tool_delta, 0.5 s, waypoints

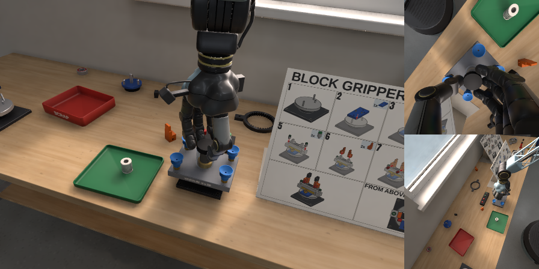R 33 351 424, 0 100 0, -41 0 91, 38, tips 0 -29 176, 30 16 175, 0 32 179, -30 15 175. Camera 473, 4 61 79, 100 -6 0

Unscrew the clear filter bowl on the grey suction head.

R502505498499499385485t500520493i500499500m500481495r500500500
